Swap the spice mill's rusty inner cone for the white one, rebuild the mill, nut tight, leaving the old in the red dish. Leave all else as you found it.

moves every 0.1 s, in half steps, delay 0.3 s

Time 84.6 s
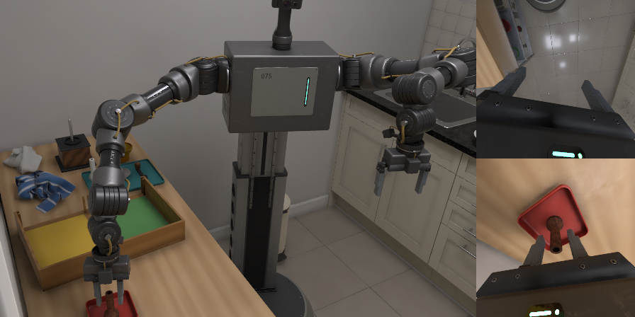C529 R421741474502599483599500512044e417641540 L612676520500600500599500516110e653599565

R500464502
R500436500
R506422502500498500500
R526432508502492500500
R548458517506482502500e504462496
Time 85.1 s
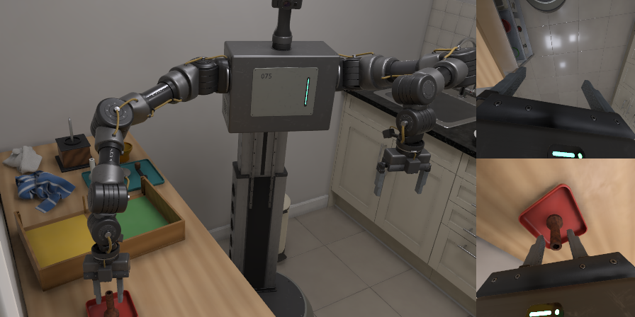C529 R421738474502598483599500512044e415639541 L612676520500600500599500516110e653599565

R580480527510472502500
R602492533512464504500
R612498537514462504500
R614500537514460504500
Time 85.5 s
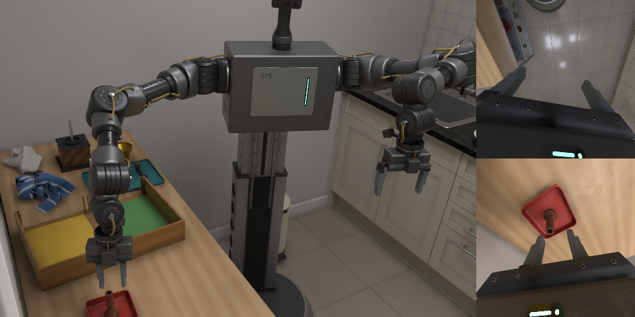C529 R426726476503599484599500517044e413631542 L612676521500600500599500516110e653599565

R608500535512462506500e554490465
R600500535510464506500e560484465
R576498527508472504500e550490473
R550498517506482502500
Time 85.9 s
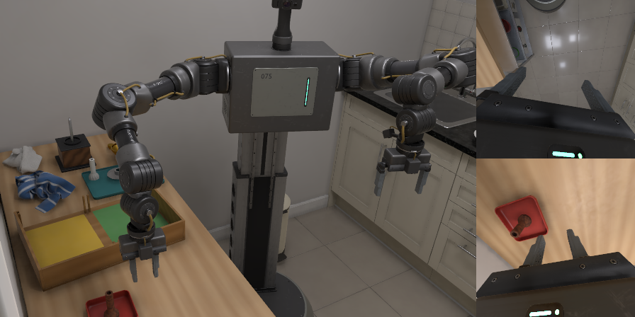C529 R447725483503600493591500542044e420628537 L612676520500600500599500516110e653599565

R524502510504490502500
R508500504502496500500
R500500500
hold
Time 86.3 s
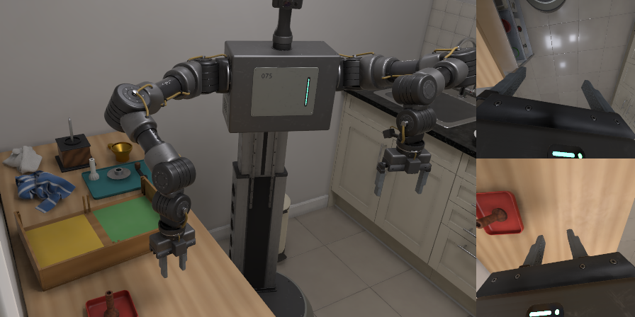C529 R463725489500600499581501559044e429626532 L613676521500600500599500516110e653599565

hold
B500500498
B500500493
B500500484
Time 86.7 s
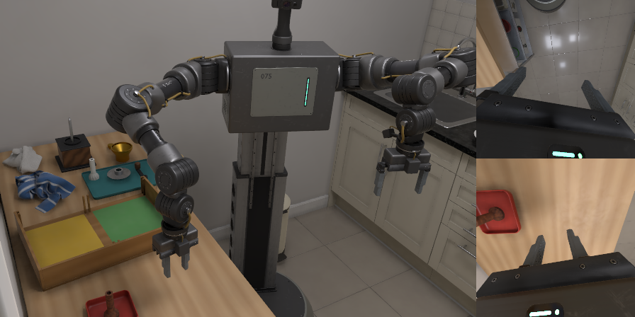C529 R463725489500600500580500560044e430626531 L612676520500600500599500516110e653599565

B500500474
R494500502 B500500466
L494498500 B500500459
B500500452
